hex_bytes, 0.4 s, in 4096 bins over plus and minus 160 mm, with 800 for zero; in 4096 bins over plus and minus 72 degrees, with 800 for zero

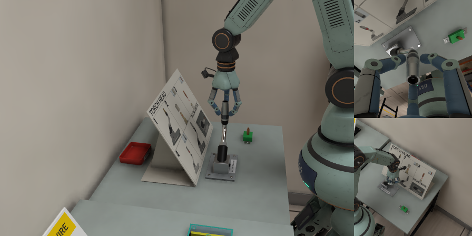R 147 525 1106, 0 100 0, 96 0 30, 31, tips 0 -24 146, 21 12 147, -20 12 146. Base. Camera 722, -2 44 90, 100 4 0

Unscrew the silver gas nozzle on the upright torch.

8047F38018047FDBA6C84800800800800800800800800800800800800
